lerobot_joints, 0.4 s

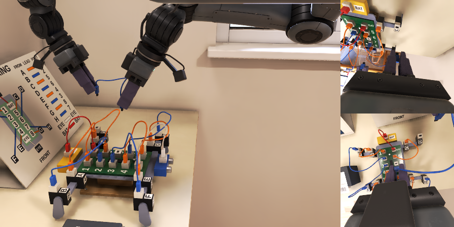R joints 50 2 -80 95 -66 -39 78, 313 199 217, 6 48 -88, 99 -13 0, 13. L joints 76 62 -101 90 -55 23 21, 448 311 208, -7 -51 -86, 99 -13 0, 13. Torso joints 610. Base. Camera -458 96 504, 92 -1 -38, -1 -100 0
{"right_j1.pos": 49.9, "right_j2.pos": 1.6, "right_j3.pos": -79.7, "right_j4.pos": 95.3, "right_j5.pos": -66.0, "right_j6.pos": -39.1, "right_j7.pos": 78.4, "right_grip.pos": 14, "left_j1.pos": 75.8, "left_j2.pos": 62.5, "left_j3.pos": -101.2, "left_j4.pos": 90.0, "left_j5.pos": -55.4, "left_j6.pos": 22.9, "left_j7.pos": 20.9, "left_grip.pos": 14, "t1.pos": 610.0, "forward.pos": 0.0, "left.pos": 0.0, "turn_left.pos": 0.0}

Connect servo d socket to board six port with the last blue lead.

{"right_j1.pos": 49.8, "right_j2.pos": 1.6, "right_j3.pos": -79.7, "right_j4.pos": 95.3, "right_j5.pos": -66.0, "right_j6.pos": -39.1, "right_j7.pos": 78.4, "right_grip.pos": 0, "left_j1.pos": 75.7, "left_j2.pos": 62.5, "left_j3.pos": -101.3, "left_j4.pos": 90.1, "left_j5.pos": -55.5, "left_j6.pos": 22.9, "left_j7.pos": 20.8, "left_grip.pos": 0, "t1.pos": 610.1, "forward.pos": -11.7, "left.pos": 1.3, "turn_left.pos": 0.6}
